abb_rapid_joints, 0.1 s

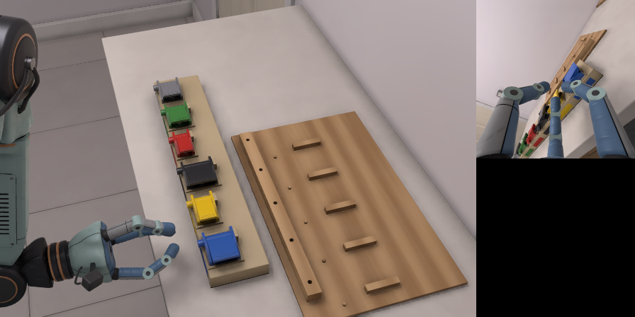R joints -71 59 142 -107 105 20, 285 249 83, 100 4 2, 2 0 -100, 22, tips 0 -19 146, 17 10 146, -16 9 146. Torso joints 280. Base. Camera 280 -265 794, 16 67 -73, 97 -23 0
MoveAbsJ [-71.0,59.2,141.6,-106.8,105.4,19.7], vmax, fine, tool0;
g_MoveTo 22.1;
Set_thumb [0.0,-19.2,146.4];
Set_index [16.7,9.7,146.4];
Set_middle [-16.3,9.2,146.4];
Set_torso [280.0];
Set_base [0.0,0.0,0.0];

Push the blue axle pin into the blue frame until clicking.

MoveAbsJ [-71.1,58.9,141.8,-106.7,105.4,19.6], vmax, fine, tool0;
g_MoveTo 39.1;
Set_thumb [0.0,-31.2,146.4];
Set_index [26.7,15.7,146.4];
Set_middle [-27.3,15.2,146.4];
Set_base [0.0,0.1,0.0];
